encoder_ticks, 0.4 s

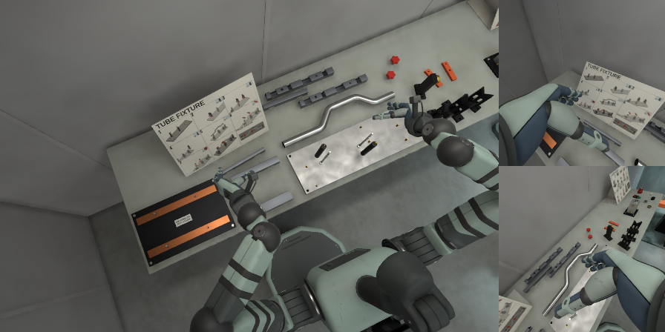R joints 170 47 51 109 81 -19 59, 463 -271 431, 59 48 -65, 25 -87 -42, 81, tips 13 -10 103, 18 89 104, 3 90 105, -11 90 102. L joints 162 40 56 119 71 -7 63, 485 209 393, 54 -53 -66, -50 -83 25, 81, tips 13 10 103, 18 -89 104, 3 -89 105, -11 -90 102. Torso joints 751. Base. Camera 271 250 1258, 24 -10 -97, -41 -91 -1
3982,2580,2625,3289,2973,1832,2718,81,13,-10,103,18,89,104,3,90,105,-11,90,102,3892,2504,2689,3404,2856,1963,2761,81,13,10,103,18,-89,104,3,-89,105,-11,-90,102,751,0,0,2048

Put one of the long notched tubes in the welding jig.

3990,2572,2635,3301,2979,1824,2735,81,13,-10,103,18,89,104,3,90,105,-11,90,102,3903,2523,2687,3418,2861,1962,2757,81,13,10,103,18,-89,104,3,-89,105,-11,-90,102,751,24,-34,2026
